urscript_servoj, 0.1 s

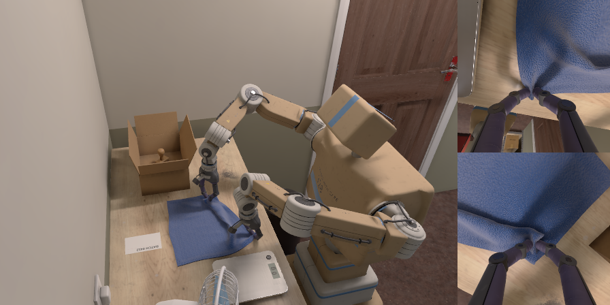R joints 121 23 -128 84 -63 26 -156, 479 -256 29, 4 3 -100, 59 -81 0, 3, tips 0 -9 147, 0 10 149. L joints 109 -10 -107 71 -65 33 -65, 357 -42 18, -21 -19 -96, 47 -88 8, 3, tips 0 6 148, 0 -14 148. Torso joints 367. Camera 672 838 1071, -20 -78 -59, -97 23 1
servoj([2.1071, 0.3989, -2.2276, 1.4719, -1.0966, 0.4468, -2.7222]) # right
rq_move(249) # right
set_thumb([0.000, -0.009, 0.147]) # right
set_index([0.000, 0.010, 0.149]) # right
servoj([1.9038, -0.1832, -1.8588, 1.2466, -1.1335, 0.5810, -1.1397]) # left
rq_move(249) # left
set_thumb([0.000, 0.006, 0.148]) # left
set_index([0.000, -0.014, 0.148]) # left
set_torso([0.367])

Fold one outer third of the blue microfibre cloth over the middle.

servoj([2.1533, 0.4237, -2.2013, 1.5196, -1.1392, 0.4578, -2.6535]) # right
rq_move(255) # right
set_thumb([0.000, 0.000, 0.143]) # right
set_index([0.000, -0.002, 0.143]) # right
servoj([1.9290, -0.1529, -1.8364, 1.3209, -1.1319, 0.5401, -1.1373]) # left
rq_move(255) # left
set_thumb([0.000, -0.007, 0.141]) # left
set_index([0.000, 0.003, 0.140]) # left
